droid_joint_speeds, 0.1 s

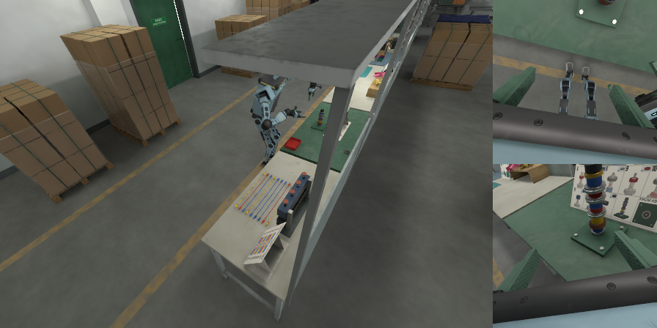R joints 46 55 -57 136 4 -38 -128, 439 -108 995, 74 60 -31, 63 -78 0, 110. L joints 125 17 -94 86 107 -93 59, 486 49 1132, 0 0 -100, -17 -99 0, 110. Torso joints 477. Base. Camera 823 -2258 2272, -35 63 -69, 90 42 -7

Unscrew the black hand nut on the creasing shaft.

[0.02, 0.00, -0.01, -0.03, 0.02, 0.02, -0.01, 0.00, -0.01, -0.02, -0.01, -0.05, 0.00, 0.00, -0.03, 0.00, 0.000, 0.136, -0.058, 0.10]
